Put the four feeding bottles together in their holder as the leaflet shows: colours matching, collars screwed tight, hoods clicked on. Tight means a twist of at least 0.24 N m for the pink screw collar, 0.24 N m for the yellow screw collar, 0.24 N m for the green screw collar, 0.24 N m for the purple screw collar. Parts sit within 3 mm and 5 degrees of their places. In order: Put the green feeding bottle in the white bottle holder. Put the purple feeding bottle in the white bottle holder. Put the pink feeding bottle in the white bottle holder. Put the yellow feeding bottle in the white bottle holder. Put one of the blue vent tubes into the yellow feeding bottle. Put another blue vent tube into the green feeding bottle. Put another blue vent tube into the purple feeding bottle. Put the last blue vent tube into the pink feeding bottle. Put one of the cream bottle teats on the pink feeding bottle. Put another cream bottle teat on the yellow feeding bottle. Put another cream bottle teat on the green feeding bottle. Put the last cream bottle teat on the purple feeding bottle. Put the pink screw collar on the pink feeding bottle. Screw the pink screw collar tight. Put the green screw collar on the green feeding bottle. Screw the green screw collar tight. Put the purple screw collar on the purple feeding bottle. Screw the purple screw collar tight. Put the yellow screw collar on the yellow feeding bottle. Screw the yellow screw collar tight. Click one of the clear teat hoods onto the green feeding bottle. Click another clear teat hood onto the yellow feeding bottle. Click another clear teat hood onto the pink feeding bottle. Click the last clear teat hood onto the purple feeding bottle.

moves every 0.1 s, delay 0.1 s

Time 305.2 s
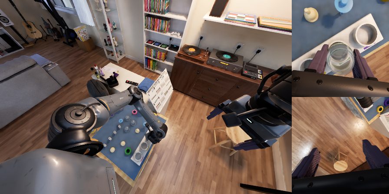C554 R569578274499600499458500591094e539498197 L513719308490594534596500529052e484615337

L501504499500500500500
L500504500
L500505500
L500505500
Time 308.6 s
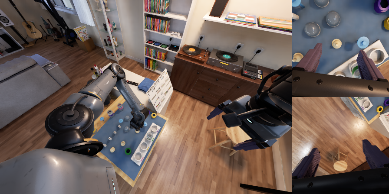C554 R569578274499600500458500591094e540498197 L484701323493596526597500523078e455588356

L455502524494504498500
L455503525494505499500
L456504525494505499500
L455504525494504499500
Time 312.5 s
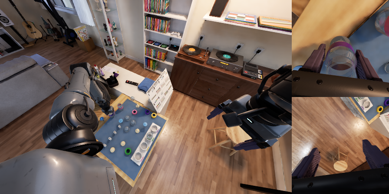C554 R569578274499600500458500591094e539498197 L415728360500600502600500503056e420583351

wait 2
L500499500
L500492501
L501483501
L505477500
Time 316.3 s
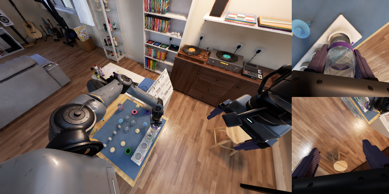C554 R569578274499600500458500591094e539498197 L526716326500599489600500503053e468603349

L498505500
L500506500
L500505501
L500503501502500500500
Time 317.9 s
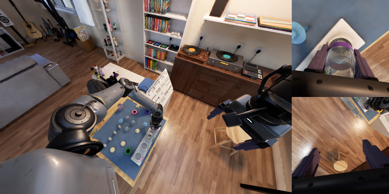C554 R569578274499600500458500591094e539498197 L526724325500600502600500503053e471608346

L500504500
L500505500
L500505500
L500500500
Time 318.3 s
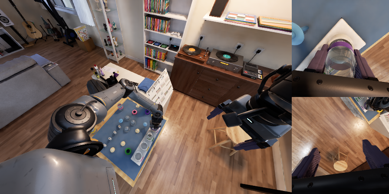C554 R569578274499600500458500591094e539498197 L526725325499600502600500504053e472609346

hold
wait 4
L500500500500500500525
hold
hold
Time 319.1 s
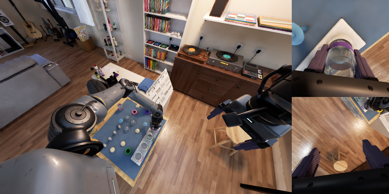C554 R569578274499600500458500591094e539498197 L526725325500600502600500504053e471609346

hold
hold
hold
L500497499
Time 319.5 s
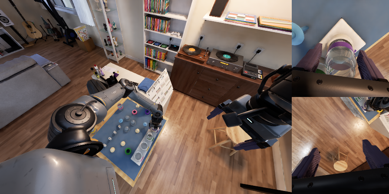C554 R569578274499600500458500591094e539498197 L526725325500600502600500504078e472609346

L500489499
L501479500
L501470501
L499466502
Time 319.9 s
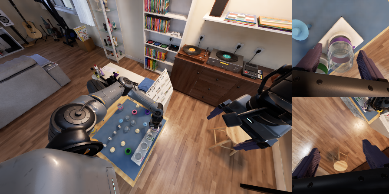C554 R569578274499600500458500591094e539498197 L526719325500600502600500504078e470606347

L496468503
L490473506
L480478513
L468483520
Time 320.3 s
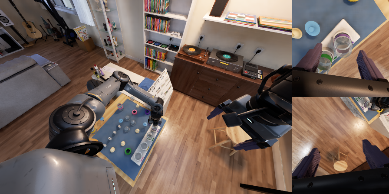C554 R569578274499600500458500591094e539498197 L523705327500600502600500504078e465599352

L461488524
L458492527
L456495528
L454497528
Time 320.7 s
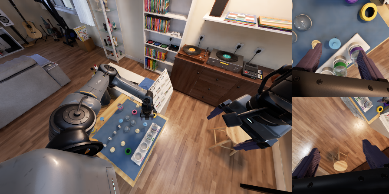C554 R569578274499600500458500591094e540498197 L503700340500600502600500504078e443588356

L454500529
L453502530
L453502530
L453502529
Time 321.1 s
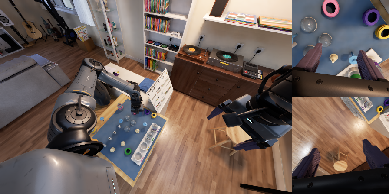C554 R569578274499600500458500591094e540498197 L482700353500600502600500504078e427579354

L454504529
L453505530
L453506530
L454506529
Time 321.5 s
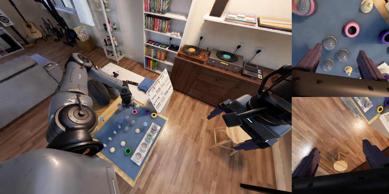C554 R569578274499600500458500591094e540498197 L461702366500600502600500503078e418572352

L457507528
L461507526
L468508521
L475508516
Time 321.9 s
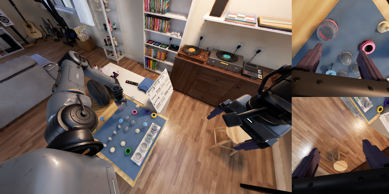C554 R569578274499600500458500591094e540498197 L445705376500600502600500504078e416570351

L482507512
L487505510
L492505506
L496505503
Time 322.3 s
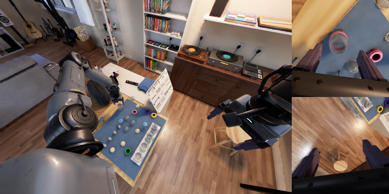C554 R569578274499600500458500591094e539498197 L437708381500600502600500503078e417571351

hold
hold
hold
L500507499
L500516498
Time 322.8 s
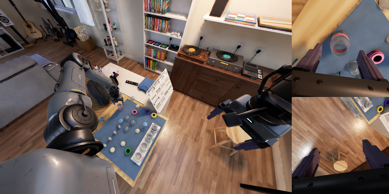C554 R569578274499600500458500591094e539498197 L437709381500600502600500504078e417572351

L500524497
L499527498
L499525499
L499521500e514517502
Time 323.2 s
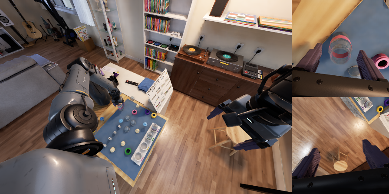C554 R569578274499600500458500591094e539498197 L436719380500600502600500503078e421580352

L500516501e511513501
L502512501e507511500
L499509499
L500506500
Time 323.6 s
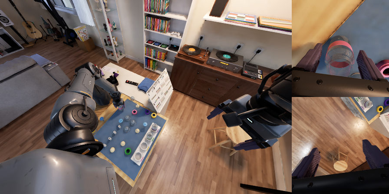C554 R569578274499600500458500591094e539498197 L436726381500600502600500504078e426587353

hold
L500501500
hold
hold
L500500500500500500466
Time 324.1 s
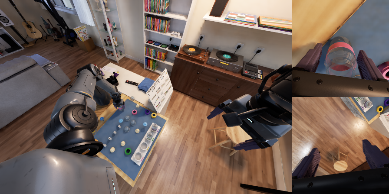C554 R569578274499600500458500591094e539498197 L436728381500600502600500504078e427588353

hold
hold
hold
hold
hold
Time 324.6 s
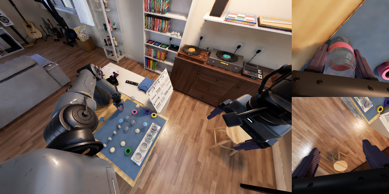C554 R569578274499600500458500591094e539498197 L436728381500600502600500504053e427588352

L500498500
L500491500
L500482499
L501475495
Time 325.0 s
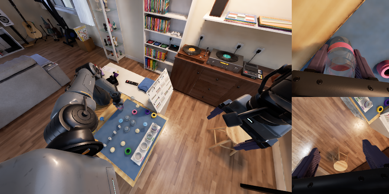C554 R569578274499600500458500591094e539498197 L436725380500600502600500504053e426586353

L503471489
L510471478499500500500
L515473468498500500500
L520478459498500500500
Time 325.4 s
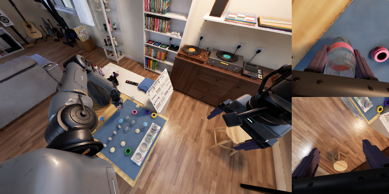C554 R569578274499600500458500591094e539498197 L439713373500600502600500504053e419575352

L521483455498500500500
L523489452498500500500
L523492452498500500500
L524494451498500500500
